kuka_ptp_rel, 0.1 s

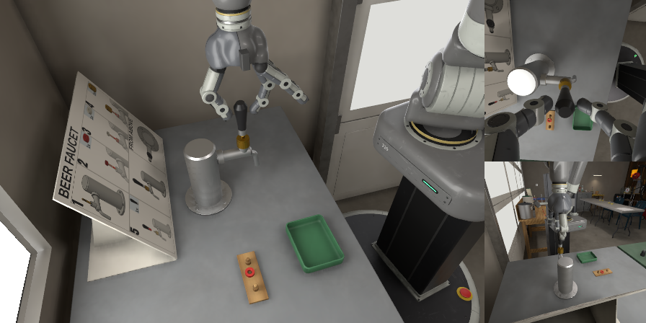R joints -50 21 -89 117 2 77 117, 431 -192 256, 0 0 -100, -99 14 0, 36, tips 0 -31 175, 30 122 159, 0 28 178, -30 124 157. Torso joints 680. Camera 647 355 678, -25 -67 -70, -91 41 -6

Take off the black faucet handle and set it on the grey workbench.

PTP_REL {A1 0.50, A2 4.12, A3 -1.99, A4 0.05, A5 3.12, A6 2.52, A7 7.03}
GRIP(36.9)
